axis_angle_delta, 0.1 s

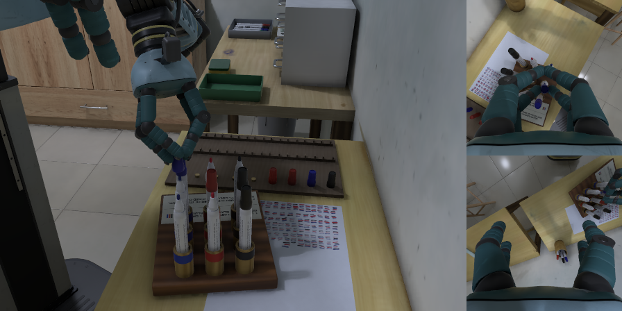R 536 -221 1137, 0 0 -100, 0 100 0, 112, tips 19 -66 131, 19 66 131, -19 66 131, -19 -66 131. L 491 -7 953, 48 -33 -81, -56 -83 0, 0, tips 19 5 130, 19 -5 130, -19 -12 131, -19 13 131. Base. Camera 822 -383 1241, -47 72 -51, 84 55 0

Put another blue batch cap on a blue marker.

right position: 0.0 0.0 0.0
left position: 0.6 -0.3 -0.4; rotation: -0.46 -0.89 -0.06 0.1; gripper: 0.0; thumb: 0.0 -1.0 -0.5; index: 0.0 1.5 -0.8; middle: 0.0 1.9 -0.9; ring: 0.0 -1.9 -0.9
base: 0.0 0.0 0.0
